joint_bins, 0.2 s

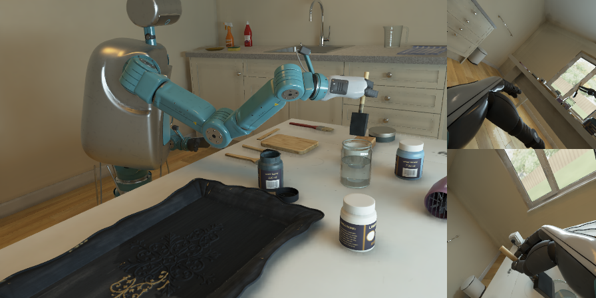R joints 69 20 36 75 37 -75 35, 720 -476 1011, 67 68 -29, 71 -70 0, 7, tips 15 35 125, 21 57 125, 4 58 125. L joints -21 34 -29 110 11 29 86, 313 91 692, 26 -96 1, -96 -26 -2, 96, tips 15 12 123, 21 -106 124, 4 -106 125. Torso joints 157. Camera 311 -1422 1220, 4 94 -34, 100 -7 -7

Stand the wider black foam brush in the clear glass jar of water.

125 127 137 127 136 133 127 0 127 127 128 128 128 128 128 128 128 128 128 128 128 128 128 128 255 128 128 128 128 128 128 128 128 128 128
